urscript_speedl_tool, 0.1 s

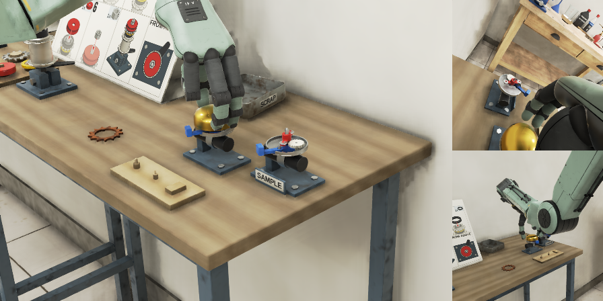R -38 400 975, 0 100 0, 37 0 -93, 65, tips 20 14 149, 31 98 150, 8 99 149, -13 49 79. Camera 484, -2 43 90, 100 5 0

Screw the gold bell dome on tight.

speedl(in_tool([0.000, 0.007, -0.001, 0.00, -0.01, -1.22]), a=5)
rq_move(110)
set_thumb([0.000, 0.000, 0.000])
set_index([0.000, 0.000, 0.000])
set_middle([0.000, 0.000, 0.000])
set_ring([0.000, 0.000, 0.000])
